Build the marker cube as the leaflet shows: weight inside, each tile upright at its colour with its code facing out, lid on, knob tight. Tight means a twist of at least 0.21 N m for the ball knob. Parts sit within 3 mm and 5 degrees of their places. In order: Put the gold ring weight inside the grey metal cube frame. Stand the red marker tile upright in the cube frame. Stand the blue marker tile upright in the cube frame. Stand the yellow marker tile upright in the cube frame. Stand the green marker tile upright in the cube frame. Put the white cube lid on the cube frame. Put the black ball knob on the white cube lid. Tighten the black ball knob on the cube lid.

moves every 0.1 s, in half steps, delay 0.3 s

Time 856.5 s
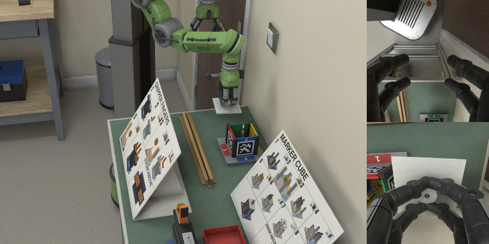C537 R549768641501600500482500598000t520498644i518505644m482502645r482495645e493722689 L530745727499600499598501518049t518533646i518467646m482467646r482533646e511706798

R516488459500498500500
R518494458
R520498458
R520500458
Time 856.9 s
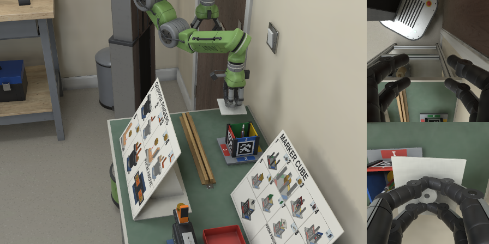C537 R553764632500600500481500598000t520498644i518505644m482502645r482495645e500719683 L530745727499600499598501518049t518533646i518467646m482467646r482533646e511706798

R519498460497498499500
R519498465
R517500470
R512504474
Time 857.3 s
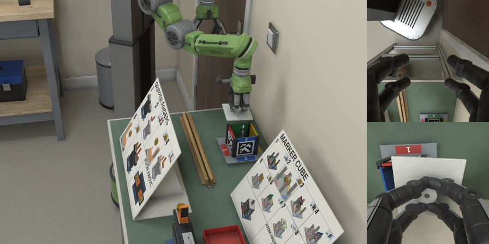C537 R558764623500600501480499598000t520498644i518505644m482502645r482495645e506717675 L530745727499600499598501518049t518533646i518467646m482467646r482533646e511706798

R507506481
R504506485
R502506490500498500500
R502504495
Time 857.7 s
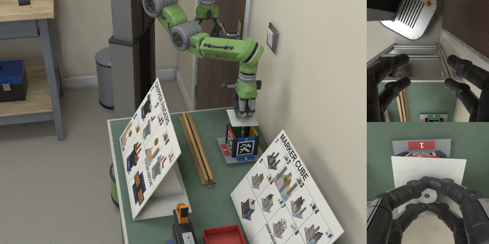C537 R561765616500600500480500598000t520498644i518505644m482502645r482495646e509716671 L530745727499600499598501518049t518533646i518467646m482467646r482533646e511706798

R501502497
hold
hold
hold
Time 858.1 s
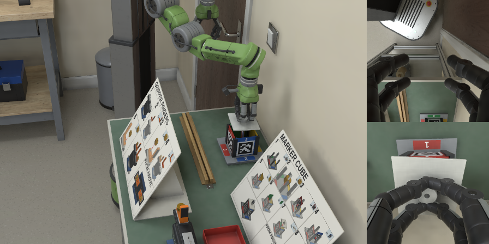C537 R562767614500600501479500598000t520498644i518505644m482502645r482495646e510716669 L530745726499600499598501518049t518533646i518467646m482467646r482533646e511706798

hold
hold
R497496503
hold
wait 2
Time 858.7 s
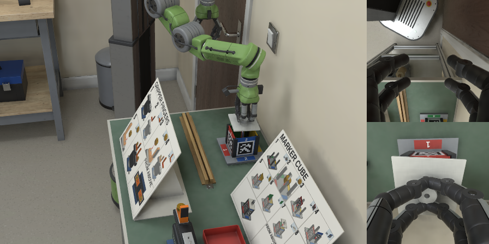C537 R562767614500600500479500598000t520498644i518505644m482502645r482495646e510716669 L530745727499600499598501518049t518533646i518467646m482467646r482533646e511706798

R499498503499498498500
R500498504498496496500
R498500505498494496500
R498500505497494497500
R498502505497494497500
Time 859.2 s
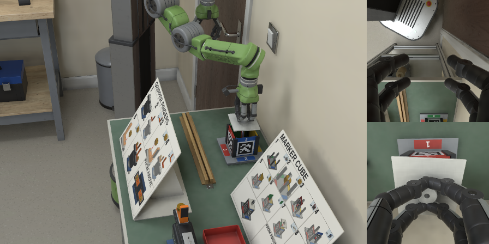C537 R562767614501600500478501597000t520498644i518505644m482502645r482495646e510716670 L530745726499600499598501518049t518533646i518467646m482467646r482533646e511706798

R499500503498496496500
hold
R499498503
hold
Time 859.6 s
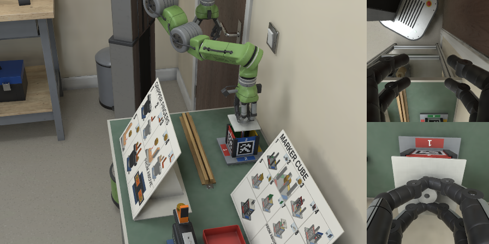C537 R562767614504600498474503596000t520498644i518505644m482502645r482495646e508717671 L530745727499600499598501518049t518533646i518467646m482467646r482533646e511706798

hold
R499498503500498500500
R499500503
hold
R497502503
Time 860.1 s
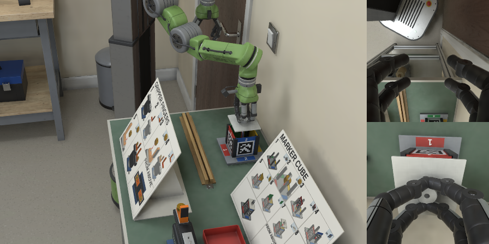C537 R562768614504600498473503596000t520498644i518505644m482502645r482495646e508717671 L530745727499600499598501518049t518533646i518467646m482467646r482533646e511706798

R497504503
R497504503
R499504503
R499504503
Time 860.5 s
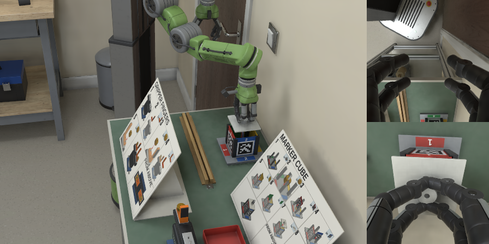C537 R562769615504600498473502596000t520498644i518505644m482502645r482495646e508718671 L530745727499600499598501518049t518533646i518467646m482467646r482533646e511706798

R499504503
R498504501
R498506501
R498506501
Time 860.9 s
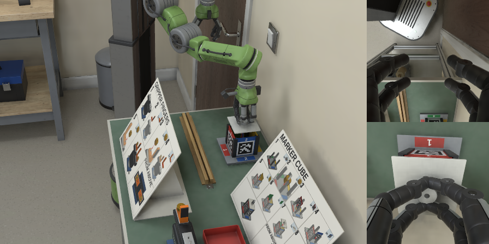C537 R562770615504600498473503596000t520498644i518505644m482502645r482495646e508718672 L530745727499600499598501518049t518533646i518467646m482467646r482533646e511706798

R499508503
R497508503
R497504503
hold
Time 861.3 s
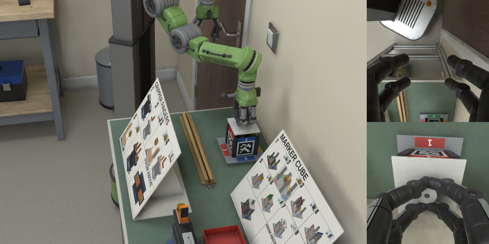C537 R562772614504600498473503596000t520498644i518505644m482502645r482495646e508719672 L530745727499600499598501518049t518533646i518467646m482467646r482533646e511706798

hold
R498500501
R500504500
R500504500
R499504503
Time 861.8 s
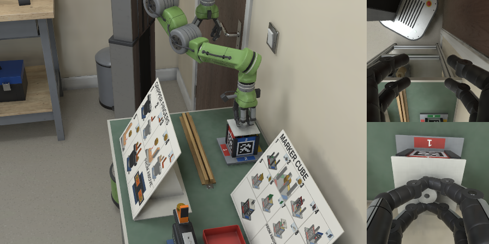C537 R562773615504600498473503596000t520498644i518505644m482502644r482495646e508719672 L530745727499600499598501518049t518533646i518467646m482467646r482533646e511706798

R497506503
R497506503
R497504503
R499502503
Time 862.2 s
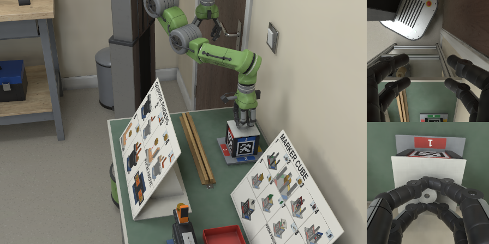C537 R562774614504600498473503596000t520498644i518505644m482502644r482495646e508719672 L530745727499600499598501518049t518533646i518467646m482467646r482533646e511706798

R499502503
R498504501
R498504501
R499502503
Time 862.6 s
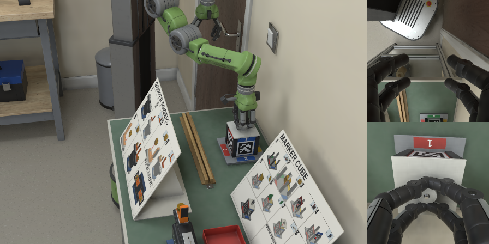C537 R562776614504600498473503596000t520498644i518505644m482502644r482495646e508720672 L530745727499600499598501518049t518533646i518467646m482467646r482533646e511706798

R499500503
hold
hold
Rt499513492i500479487m500478485r500525484
R499496503t499498498i500496496m500496495r500507494
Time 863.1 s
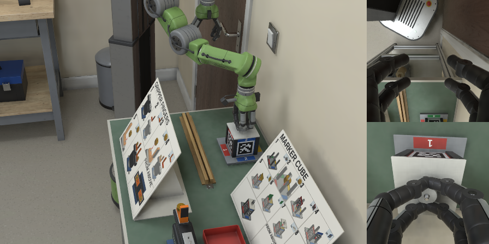C537 R562776614504600498473503596000t520498644i518505644m482502644r482495646e508720672 L530745727499600499598501518049t518533646i518467646m482467646r482533646e511706798

Rt499480502i500516502m500519501r500484500
Rt499474503i500525504m500527503r500476502
Rt499473503i500528504m500530504r500473503
Rt499487501m500517502r500484501
Rt500497500i500513501m500505500r500495500
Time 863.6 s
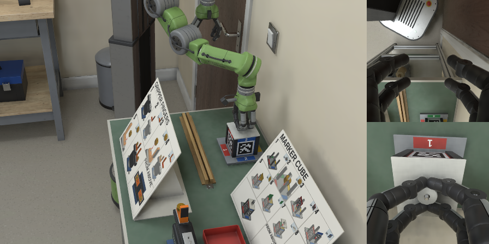C537 R562776614504600498473503596018t519481646i518516645m482515645r482484645e508720672 L530745726499600499598501518049t518533646i518467646m482467646r482533646e511706798

Rt500502500
hold
R499498503m500499500r500501500
R499494503i500503501
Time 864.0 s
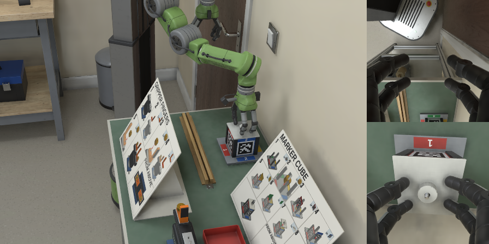C537 R562776614504600498473503596046t518470647i518532646m482530646r482470646e508720672 L530745727499600499598501518049t518533646i518467646m482467646r482533646e511706798

R498488501
R498482501499504498500i500498500
R498478501499512498500i500495500
R499474503500518500500i500495500
R500468500501526502500i500496500
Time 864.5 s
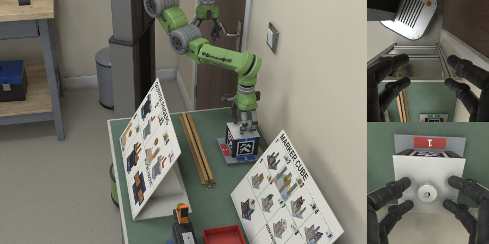C537 R562774614504600498473503596048t518471647i518535647m482529646r482471646e508719672 L530745727499600499598501518049t518533646i518467646m482467646r482533646e511706798

R500464496501532502500
R500464487500536500500
R499468478500536500500
R501474473501536502500
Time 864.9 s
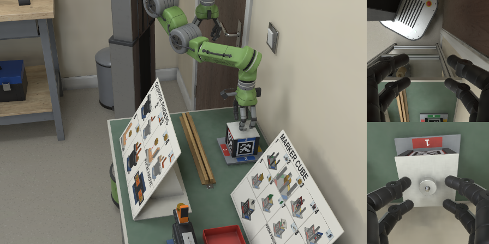C537 R562769614503600498488502599043t518471647i518530647m482529646r482471646e509718671 L530745727499600499598501518049t518533646i518467646m482467646r482533646e511706798

R501480469501534502500
R503482468500534500500
R502484466500536500500
R502486466500536500500
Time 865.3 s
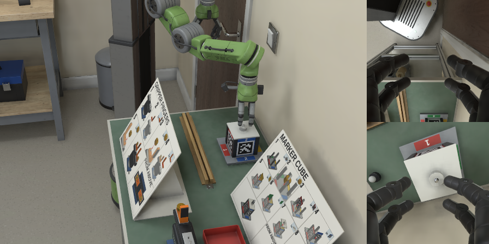C537 R562763609502600498515502599043t518471647i518529647m482529646r482471646e511715666 L530745727499600499598501518049t518533646i518467646m482467646r482533646e511706798

R501488464500536500500
R503490463500534500500
R503490463500534500500
R503490463500536500500
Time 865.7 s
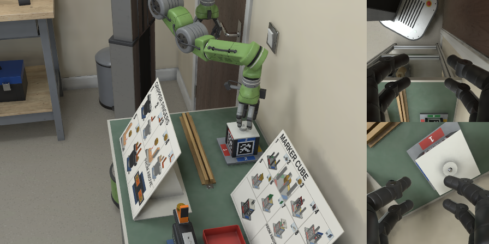C537 R563760601501600498540502592043t518471647i518529647m482529646r482471646e514711660 L530745726499600499598501518049t518533646i518467646m482467646r482533646e511706798

R501490464500536500500
R502492466499534498500
R502494466499534498500
R502494466500536500500
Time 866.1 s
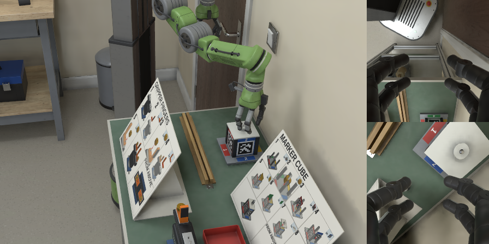C537 R564759592500600498563501578043t518471647i518529647m482529646r482471646e518707653 L530745726499600499598501518049t518533646i518467646m482467646r482533646e511706798

R503492463500536500500
R502494466499536498500
R500494467499534498500
R502496471499534498500
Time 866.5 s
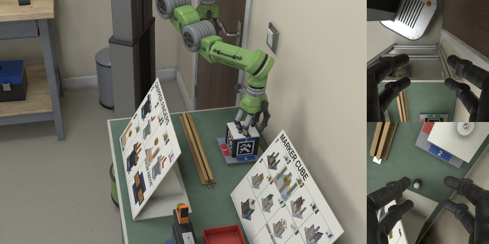C537 R565758584500600499581501559043t518471647i518529647m482529646r482471646e520702646 L530745727499600499598501518049t518533646i518467646m482467646r482533646e511706798

R503494474499534498500
R502496479500532500500
R501498484500526500500
R502498490499516498500
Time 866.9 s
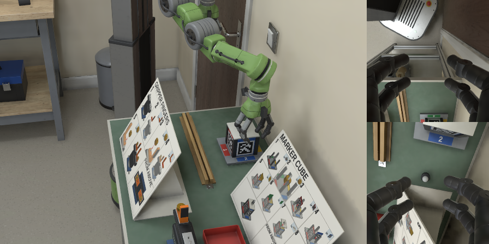C537 R565758577500600499593500537043t518471647i518529647m482529646r482471646e522696641 L530745726499600499598501518049t518533646i518467646m482467646r482533646e511706798

R499498494499508498500
hold
hold
hold
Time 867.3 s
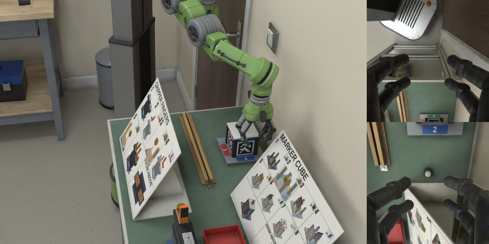C537 R566758573500600500598500521043t518471647i518529647m482529646r482471646e523692638 L530745726499600499598501518049t518533646i518467646m482467646r482533646e511706798

R499500503 L499502503
R499510503e502506499 L499512503e501512497
R497524503e502522499 L499526503e499526498
R497538503e500538500 L499538503e500538500
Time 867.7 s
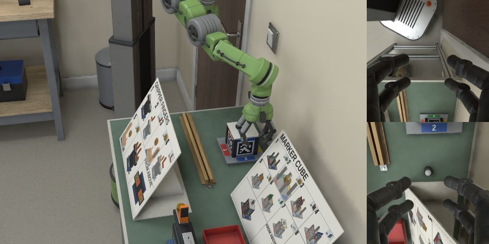C537 R566758573501600500598500520043t518471647i518529647m482529646r482471646e523692638 L530745727499600499598501518049t518533646i518467646m482467646r482533646e511706798

R499546503e502544499 L499548503e500546500
R499552503e502546499 L499556503e500552500
R499550503e502544499 L499552503e499552498
R499546503e502544499 L497548503e499550498
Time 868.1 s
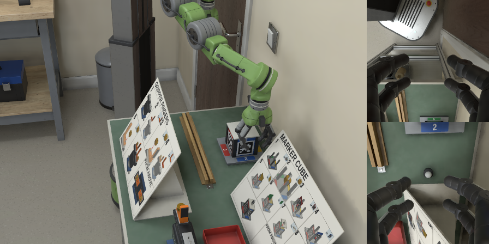C537 R566764573501600500598500520043t518471647i518529647m482529646r482471646e523699638 L530752727499600499598501518049t518533646i518467646m482467646r482533646e511713798

R499540503e502544499 L497544503e501546497
R497540503e502544499 L499544503e501544497
R497540503e502542499 L499542503e501542497
R499540503e502542499 L499540503e501542497
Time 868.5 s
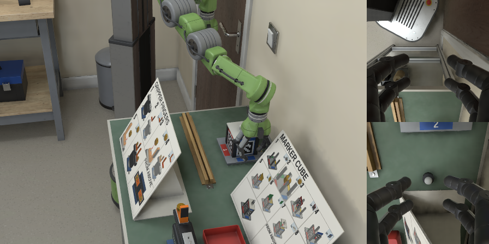C537 R566776573500600500598500520043t518471647i518529647m482529646r482471646e523709638 L530763727499600499598501518049t518533646i518467646m482467646r482533646e511724798

R499542503e502542499 L498544501e501544497
R499542503e502542499 L498544501e501544497
R497536503e500542500 L499538503e501540497
R497524503e500540500 L499526503e501532497
